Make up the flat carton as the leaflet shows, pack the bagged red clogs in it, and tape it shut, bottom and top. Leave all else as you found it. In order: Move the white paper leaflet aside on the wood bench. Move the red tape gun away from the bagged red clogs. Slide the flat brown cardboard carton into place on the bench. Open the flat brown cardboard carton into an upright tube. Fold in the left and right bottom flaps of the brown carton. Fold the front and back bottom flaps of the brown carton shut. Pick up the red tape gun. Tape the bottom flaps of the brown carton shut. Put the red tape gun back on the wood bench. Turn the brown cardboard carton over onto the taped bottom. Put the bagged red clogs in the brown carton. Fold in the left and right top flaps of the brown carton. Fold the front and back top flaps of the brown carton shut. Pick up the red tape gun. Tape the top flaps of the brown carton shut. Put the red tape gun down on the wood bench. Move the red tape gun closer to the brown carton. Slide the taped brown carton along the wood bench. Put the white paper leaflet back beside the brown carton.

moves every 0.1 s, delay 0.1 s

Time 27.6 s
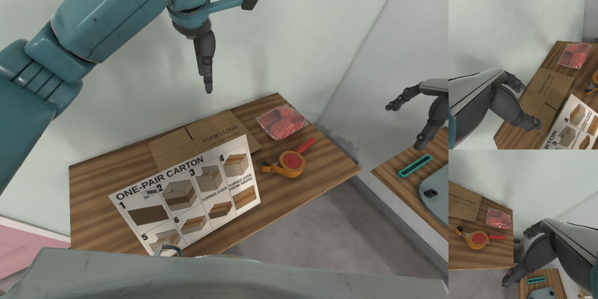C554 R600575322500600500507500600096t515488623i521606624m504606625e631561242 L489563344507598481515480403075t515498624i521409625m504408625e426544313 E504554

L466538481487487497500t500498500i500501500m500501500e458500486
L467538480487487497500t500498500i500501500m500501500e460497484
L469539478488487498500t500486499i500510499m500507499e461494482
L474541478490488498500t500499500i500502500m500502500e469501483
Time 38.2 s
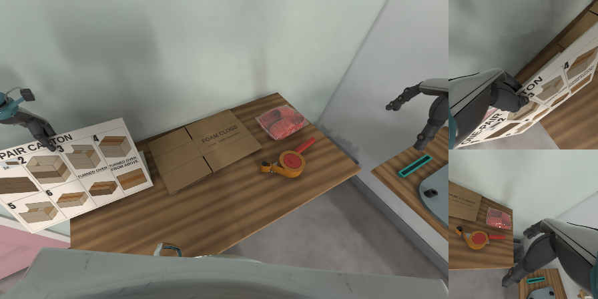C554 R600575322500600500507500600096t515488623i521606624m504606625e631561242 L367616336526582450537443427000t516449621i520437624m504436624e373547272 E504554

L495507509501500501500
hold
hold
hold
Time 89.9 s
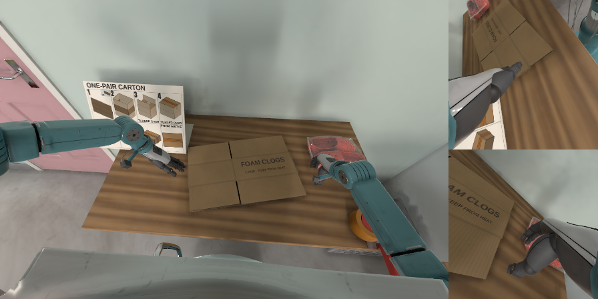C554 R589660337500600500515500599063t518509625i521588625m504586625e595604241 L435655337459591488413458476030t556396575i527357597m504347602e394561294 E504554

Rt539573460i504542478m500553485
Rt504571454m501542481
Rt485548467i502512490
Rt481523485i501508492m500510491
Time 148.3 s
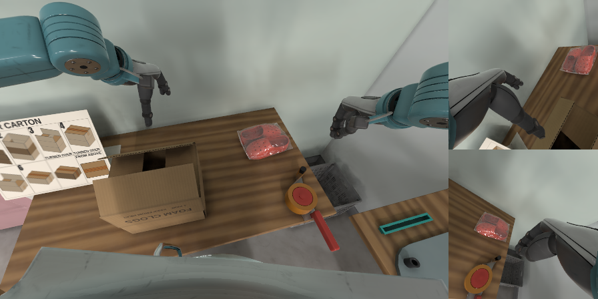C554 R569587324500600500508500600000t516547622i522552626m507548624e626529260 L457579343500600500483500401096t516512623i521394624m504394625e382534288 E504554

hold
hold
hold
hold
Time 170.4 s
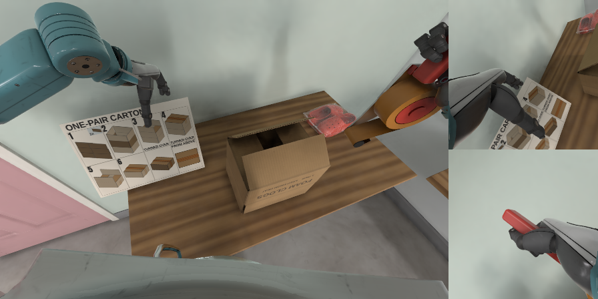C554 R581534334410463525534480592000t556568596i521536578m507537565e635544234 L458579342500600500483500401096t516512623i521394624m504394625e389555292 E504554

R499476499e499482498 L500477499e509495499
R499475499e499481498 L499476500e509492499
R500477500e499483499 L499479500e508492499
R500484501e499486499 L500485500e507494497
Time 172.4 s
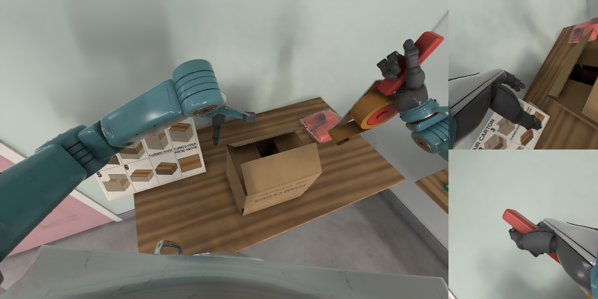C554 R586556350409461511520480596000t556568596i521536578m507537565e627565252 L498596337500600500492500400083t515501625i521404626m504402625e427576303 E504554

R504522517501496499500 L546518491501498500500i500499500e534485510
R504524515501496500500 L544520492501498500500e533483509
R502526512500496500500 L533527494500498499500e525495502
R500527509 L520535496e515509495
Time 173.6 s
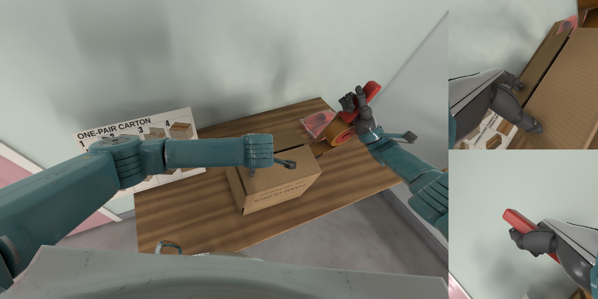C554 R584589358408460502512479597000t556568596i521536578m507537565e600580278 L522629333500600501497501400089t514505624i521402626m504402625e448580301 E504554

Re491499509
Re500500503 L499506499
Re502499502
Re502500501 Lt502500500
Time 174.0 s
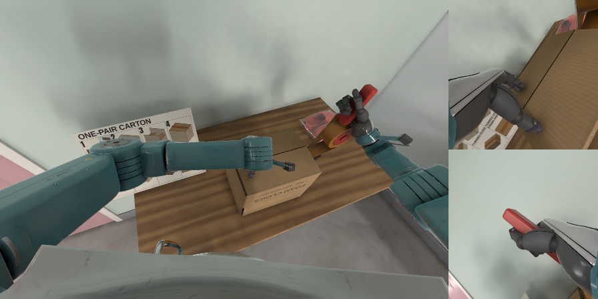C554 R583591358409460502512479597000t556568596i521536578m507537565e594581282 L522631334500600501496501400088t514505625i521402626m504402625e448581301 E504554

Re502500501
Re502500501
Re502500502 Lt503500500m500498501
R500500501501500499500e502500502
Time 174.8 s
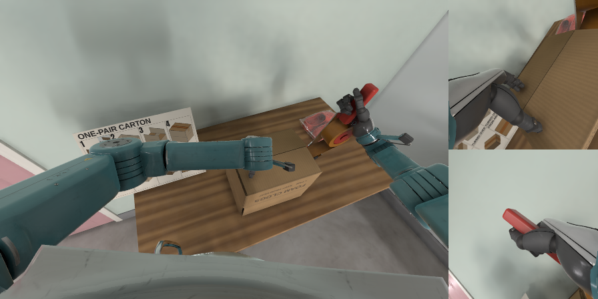C554 R584590358409460502512478597000t556568596i521536578m507537565e594580282 L522631333500600501496501400087t514504624i521402626m504402625e448581301 E504554

R496501500 L499505500t503501500
R489501499499499497500 L499508500m499497501
R484501497 L500510499t504501500
R485500496499500500500 L499511499m499496500
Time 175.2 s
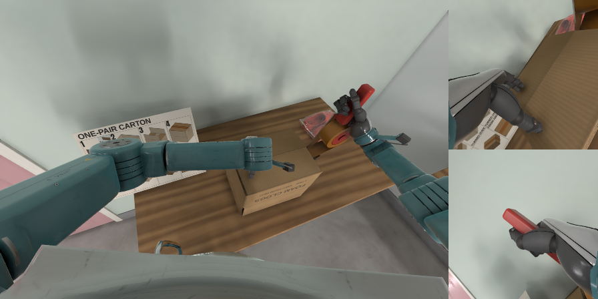C554 R580590358408461501510479597000t556568596i521536578m507537565e598583277 L522631334500600501496501400088t514505624i521402626m504403626e448581301 E504554

R488499497498500504500 L498512500
R490498498497500506500 L498512500
R492497499497500507500 Lm501496501
R494494499 Lm501496501
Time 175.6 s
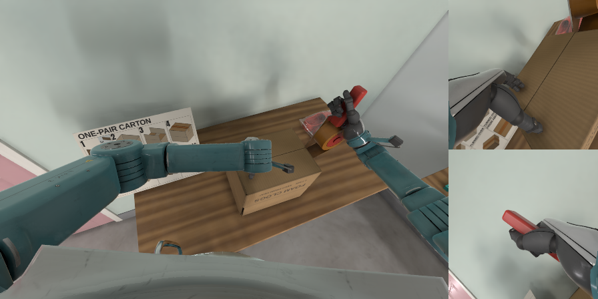C554 R576590356410456502512482598000t555568596i521536578m507537564e601587270 L522632334500600502496502400088t514505624i521402626m503403625e448582300 E504554

R496489500
R497486501 Lm501495501
R497485501498500504500 Lt505500500
R497485501
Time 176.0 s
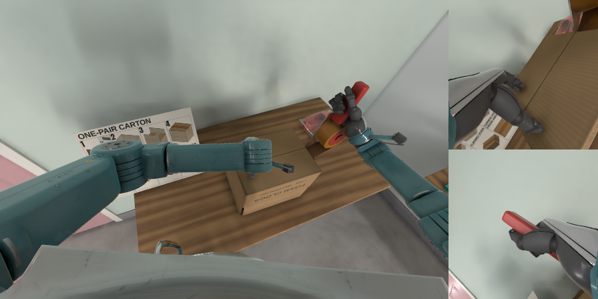C554 R575586356410456502511482598000t555567597i521536578m507537564e604587267 L522632334500600502496502400089t515506624i521402626m504403625e448582300 E504554

R497485501 Lt505499500m501494501
R497486501
R497486501
R496488501500500501500
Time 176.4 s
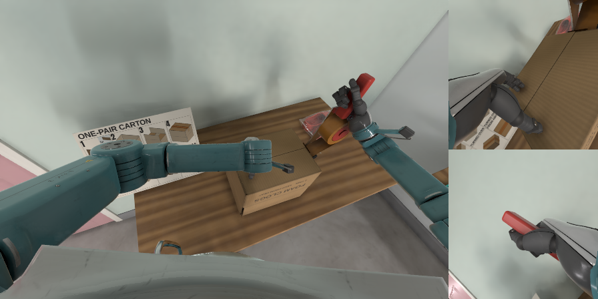C554 R575580356410456502511482598000t555567597i521536578m507537564e607586265 L522632334500600502496502400089t515505624i521402626m504402625e448582300 E504554

R496490501501500497500 Lt505499501m502494502
R495492501502500495500
R495492500502500493500
R489492498502500493500 Lm501494501
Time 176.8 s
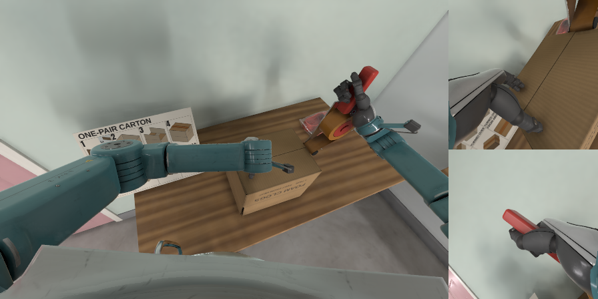C554 R573576355407463501510478597000t556568596i521536578m507537564e610584264 L522632334500600502496502400088t515504624i521402626m504402626e448582300 E504554

R482492496502500494500
R482499496501500495500
R488505497501500496500
R486506497
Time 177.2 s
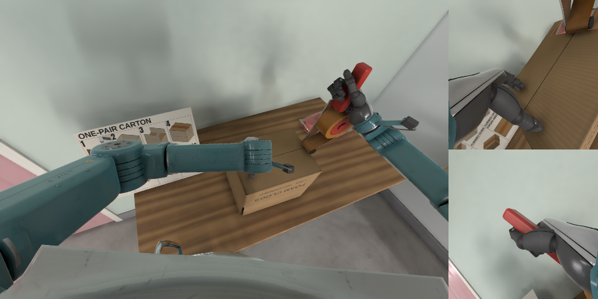C554 R567574353404470500508475597000t556569595i521536578m507537565e613583261 L522632334500600502496502400088t515504625i521402626m504401626e448582300 E504554

R479505495 Lt504501500m501494500
R475505493
R475505493
R475505493
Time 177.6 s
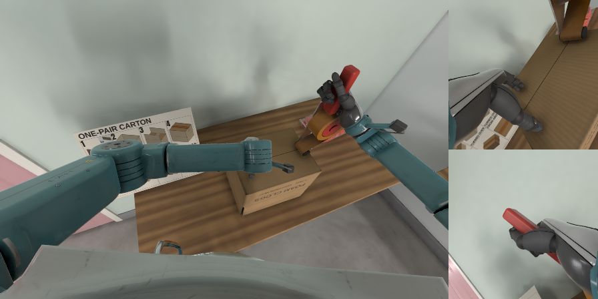C554 R558575350404472500507474596000t556569595i521536578m507537565e612584259 L522632334500600502496502400088t515504625i521402626m504401625e448582301 E504554

R475505494 Lt504502500
R475505494
R475505493
R475505492 Lm501495500
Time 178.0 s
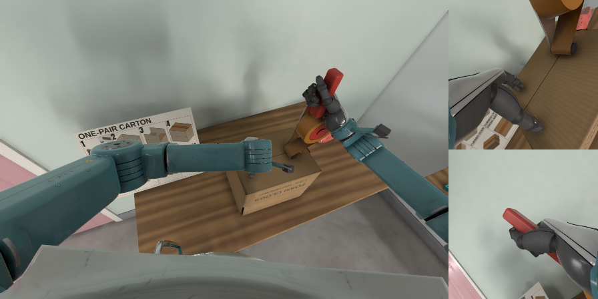C554 R547575347404472500507474596000t556569595i521536578m507537565e611587257 L522632334500600502496502400088t515504625i521402626m504401625e448582301 E504554

R476504492 Lt504502499
R484504496
Lt504502499
hold
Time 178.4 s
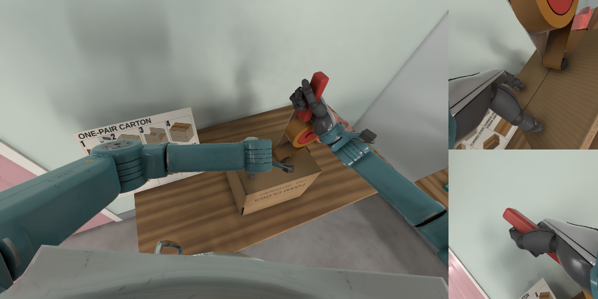C554 R539575344404472500507474596000t556569595i521536578m507537565e608590255 L522632334500600502496502400088t515505624i521402626m504401625e448582301 E504554

Lt504502500m500495501
L499509499t502497500i500502500m500500501
R500504502 L499499499501498500500t500490501i500507500m500508501
L499487498504497500500t500486501i500511500m500513501
R500504502 L500476500506496500500t499486501i500511500m500512500
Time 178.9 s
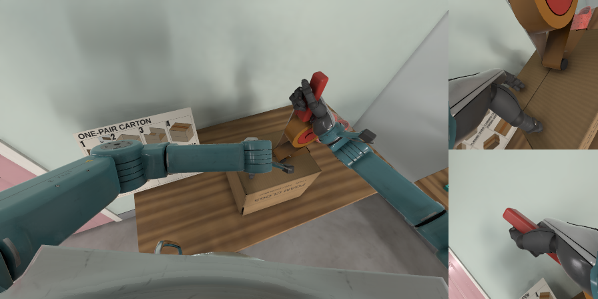C554 R539575344404472500507474596000t556569595i521536578m507537565e608590255 L522632333500600502497502400085t516503624i521404626m504402625e448582300 E504554

R500504502 L499471500507496500500t499489500i500511500m500511500
L492473501506498500500t500491500i500511500m500512500e493490507
L483477503505501500500t500492500i500511500m500512500
L478480505505502500500t500491500i500512500m500513500
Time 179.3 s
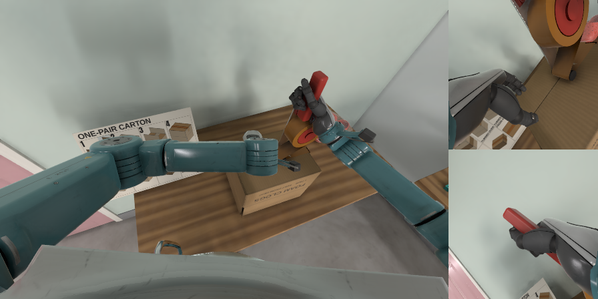C554 R539575344404472500507475596000t556569595i521536578m507537565e608590256 L520621333500599512502512401055t515488625i521418626m504418626e447579302 E504554

L477480505505502500500t500491500i500513500m500513500
L478480505505501500500t500490500i500506500m500506500
L479480505505501501500t500494500i500506500m500506500
L479480505505502501500t501488497i500509498m500506498
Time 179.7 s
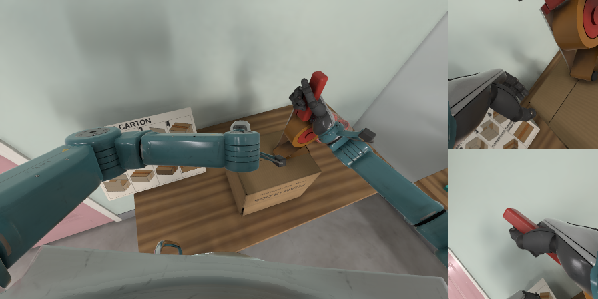C554 R539575344404472500507475596000t556569595i521536578m507537565e608590255 L511612336501598519499519402030t515477625i521432626m504433626e437576304 E504554

L479478506505502500500t500498499i500503499m500503499e477487505
L484468510504503500500t500493498i500505499m500503499e481480508
L492456515502505500500t499502501i500497501m500498501e488475510
L496449519501506500500t500501501e491472510
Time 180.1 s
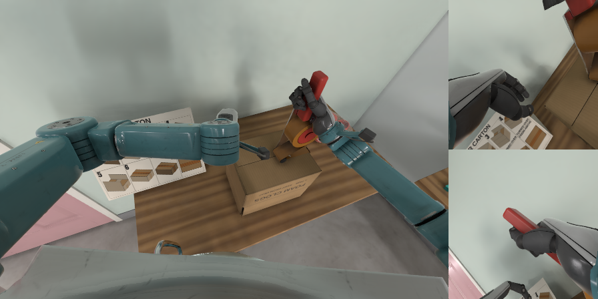C554 R539575344404472500507475596000t556569595i521536578m507537565e608590255 L503601339502596526496526404018t515470623i521438625m504437625e428570306 E504554

R498504500 L496447519501506500500e492470509
R482503495500500498500 L496446519502506500500e493470508
R464503488501500495500 L496446519502506500500e494470507
R454505485502500494500 L495446520501506500500e495470506
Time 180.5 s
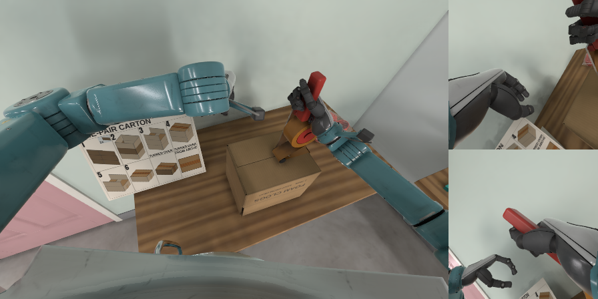C554 R536575343404473500507474596000t556569595i521536578m507537565e607591255 L501579346504596528487529405021t515471624i521436625m504435626e425558310 E504554

R453506485502500494500 L496446519501506500500e496470505
R454507485502500493500 L496446518502506500500
R455507484502500493500 L498448518501506500500
R455508484502500493500 L512466514499507500500
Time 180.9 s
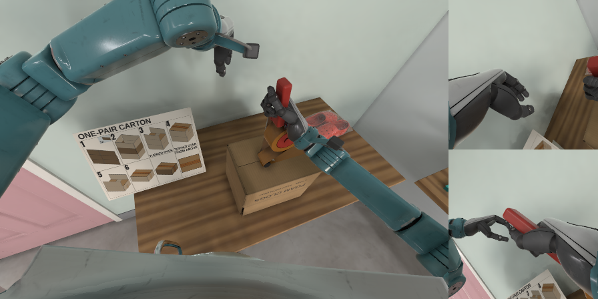C554 R516576337401483499504470595000t556569595i521536578m507537565e602595256 L500556355506595530479530407021t515471624i521436625m504435626e423545312 E504554

R454508484502500493500 L529488509496508501500
R454509485501500493500 L539499506495508502500
R454509485501500493500 L540501506495507502500
R453509485502500493500 L540501506495507502500
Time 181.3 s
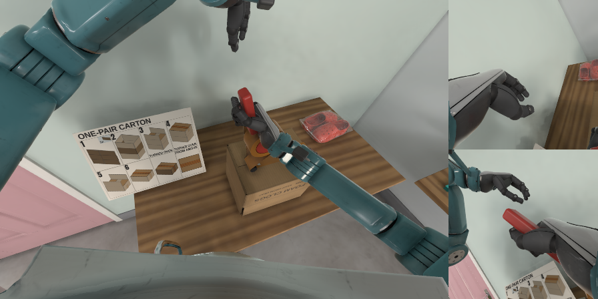C554 R497578330400495499500466594000t556569595i521536578m507537564e595598259 L509547359508597524468525409021t515471624i521436625m504435626e433539314 E504554

R455508486502500492500 L537501506494507501500
R467508490502500492500 L526506502495506501500
R482506495503500491500 L514513498496503502500e510499499
R489503497504500490500 L507518495496502502500
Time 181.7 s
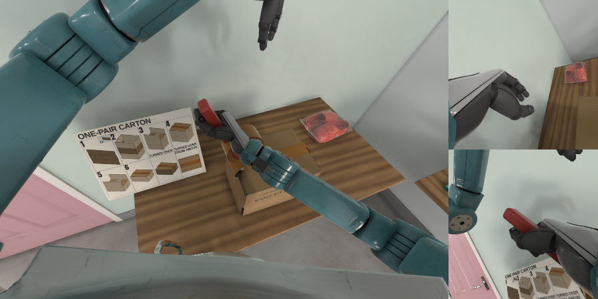C554 R479582324400508499496463593000t556569595i521536578m507537565e587600263 L524548360507599515458516411021t515471624i521436625m504435626e447536314 E504554

R490503496504500489500 L506519494495502502500
R484510494504500486500e502485523 L508526493493502504500
R478517492505500482500e497482528 L510531492492502505500
R475520492506500480500e492481529 L512535490491503505500
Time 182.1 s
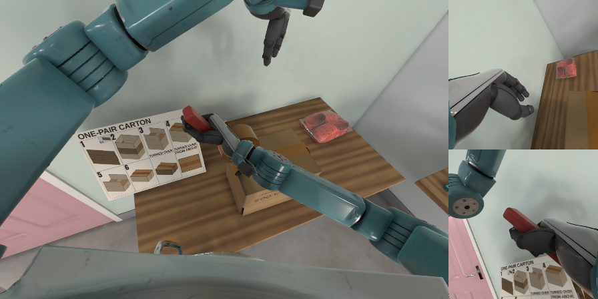C554 R474586323403523500490459591000t556569595i521536578m507537565e587596269 L527557357503600507455507411021t515471624i521436625m504435626e450538314 E504554

R476522492506499479500e488481529 L513535490490503505500e515507497
R478524492506499479500e486483527 L513535491490503505500e515500497
R480526492506500480500e483484524 L512535492491503505500e514496497
R480528493506500480500e480485522 L512535492491503505500e516496496
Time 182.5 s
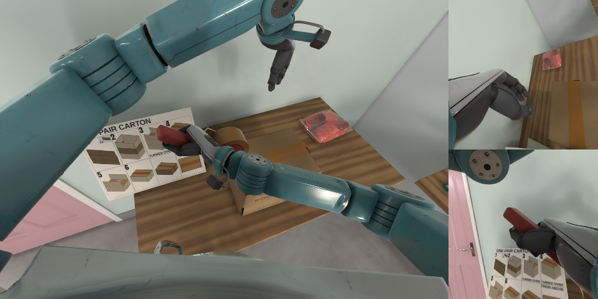C554 R464596319412548502478456587000t556569595i521536577m507537565e582591279 L532572353495600493452491413021t515471624i521436625m504435626e456540313 E504554

R481529493506500480500e477487519 L513534491490503505500e520496495
R485529494506500480500e477488517 L513534492490503505500e523498493
R489527495505500480500e478489514 L512532493491503504500e525500492
R494518497504500486500e485492510 L508521495495502503500e517501494
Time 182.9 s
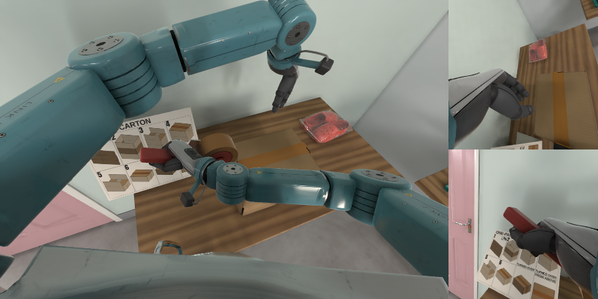C554 R457610317428569507467456584000t556569595i521536577m507537565e572587286 L537587349486597479449475418021t515471624i521436625m504435626e465539310 E504554

Re493494506 L503508498
L500501500500500500500
R499499500500500498500
hold
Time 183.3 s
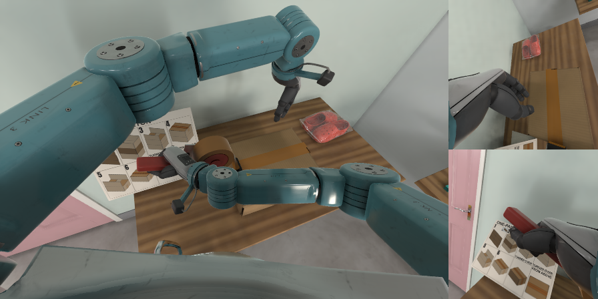C554 R455615316435576510462457582000t556569595i521536577m507537565e569586288 L539592347483595474448469420021t515471624i521436625m504435626e469539309 E504554

R500499499501500497500 L501502499
R496502498502500496500 L502519495
R490505497503500496500 L505539491499501501500
R488508496503501495500 L507550489
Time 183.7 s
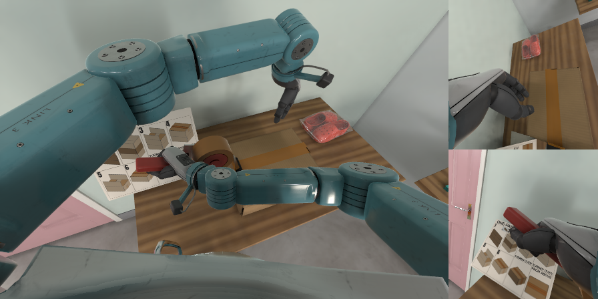C554 R455615316437577511462457582000t556569595i521536577m507537565e568586288 L540595347483595474448469420021t515471624i521436625m504435626e469541309 E504554

R489509496502501494500 L508551489499500501500
R490510497502500494500 L508551488499500500500
R491510497502500494500 L507550489499500500500
R494513498502500493500e489500500 L505540493
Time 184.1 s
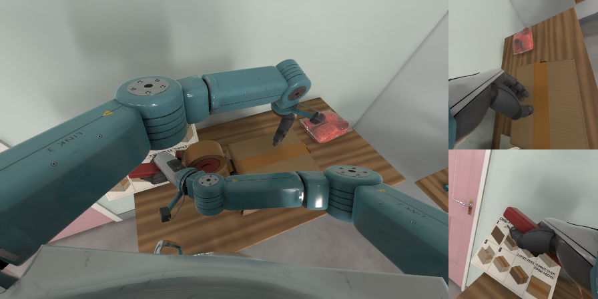C554 R450620315441580513460457581000t556569595i521536577m507537565e561587287 L543617342482594472448467421021t515471624i521436625m504435626e473553305 E504554

R498516500502500493500e492500500 L502528497
R499517500502500494500e494500500 L500521499500501500500
R500517500502500494500e494500499 L500519499
R500511499e496500500 L500513500
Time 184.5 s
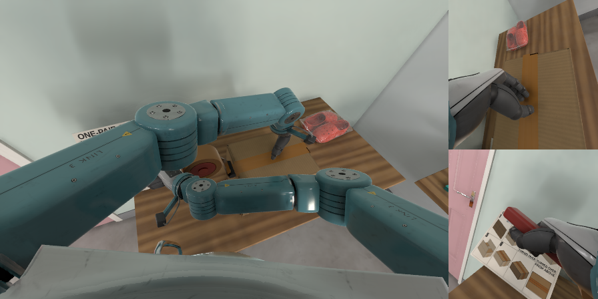C554 R448626314447583515457458580000t556569595i521536577m507537565e557588286 L544630340481594472448466422021t515471624i521436625m504435626e478560300 E504554

Re498499501 Li500496501
Li500493502
Li500491502m499494502
Li500490503m499493503
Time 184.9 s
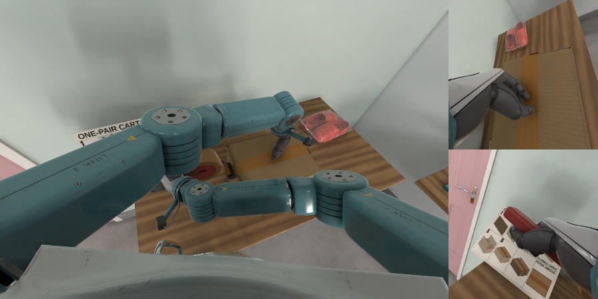C554 R448630314449584516456458579000t556569595i521536577m507537565e557589286 L545632341482595472447467422016t515471624i521441623m504440623e479561300 E504554

Li501489503m499491503
R501499502 Li501488504
R502499502 Li501487504m500490504
Li501486504m500489504
Li501485504
